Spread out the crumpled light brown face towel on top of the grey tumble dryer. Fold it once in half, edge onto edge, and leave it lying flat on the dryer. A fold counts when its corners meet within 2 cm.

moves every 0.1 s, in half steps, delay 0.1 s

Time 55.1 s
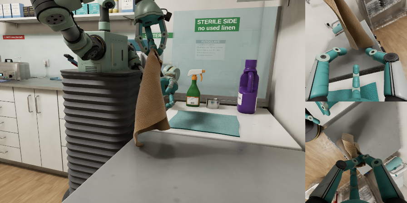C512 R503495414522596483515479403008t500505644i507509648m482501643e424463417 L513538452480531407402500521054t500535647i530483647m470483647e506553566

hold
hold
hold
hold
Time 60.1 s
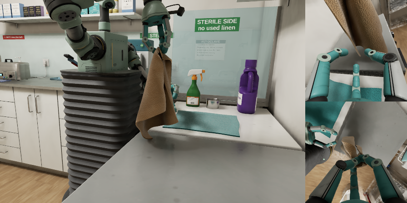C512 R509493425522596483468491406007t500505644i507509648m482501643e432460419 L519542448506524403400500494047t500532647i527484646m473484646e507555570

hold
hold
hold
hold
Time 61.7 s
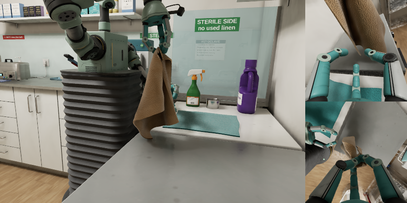C512 R509493425522596483468491406007t500505644i507509648m482502643e432460419 L519542448506524403400500494047t500532647i527484646m473484646e507555570

hold
hold
hold
hold
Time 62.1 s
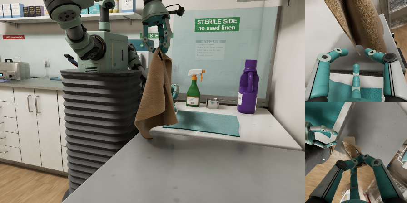C512 R509493425522596483468491406007t500505644i507509648m482502643e432460419 L519542448506524403400500494047t500532647i527484646m473484646e507555570

hold
hold
hold
hold
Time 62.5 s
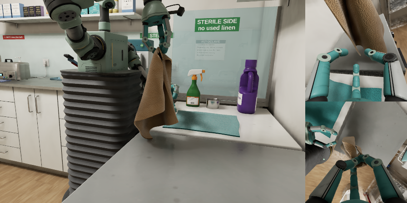C512 R509493425522596483468491406007t500505644i507509648m482502643e432460419 L519542448506524403400500494047t500532647i527484646m473484646e507555570

hold
hold
hold
hold
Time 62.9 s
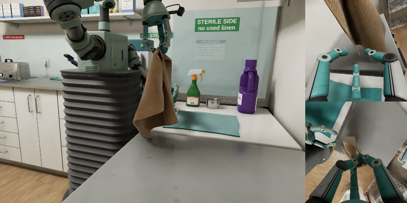C512 R509493425522596483468491406007t500505644i507509648m482502643e432460419 L519542448506524403400500494047t500532647i527484646m473484646e507555570

hold
hold
hold
hold
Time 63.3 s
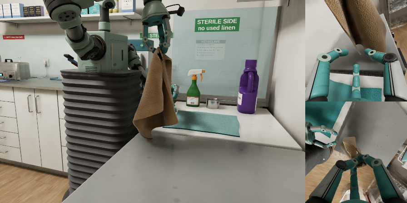C512 R509493425522596483468491406007t500505644i507509648m482502643e432460419 L519542448506524403400500494047t500532647i527484646m473484646e507555570

hold
hold
hold
hold
hold
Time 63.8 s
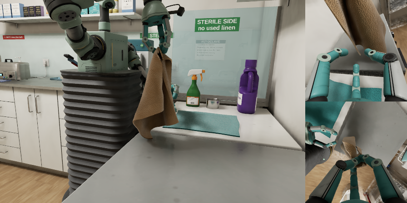C512 R509493425522596483468491406007t500505644i507509648m482502643e432460419 L519542448506524403400500494047t500532647i527484646m473484646e507555570

hold
hold
hold
hold
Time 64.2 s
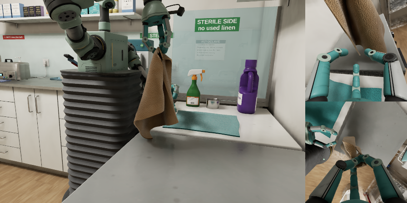C512 R509493425522596483468491406007t500505644i507509648m482502643e432460419 L519542448506524403400500494047t500532647i527484646m473484646e507555570

hold
L497498501500498500500
L500508488500496500500
L502518473500494500500
L505524456500494500500
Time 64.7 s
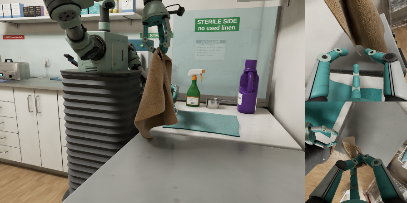C512 R509493425522596483468491406007t500505644i507509648m482501643e432460419 L519543447507524403400500492047t500532647i527484646m473484646e506555569

L506524448
L504518442e495470450
L504514442e507460453
L505510449e516454458
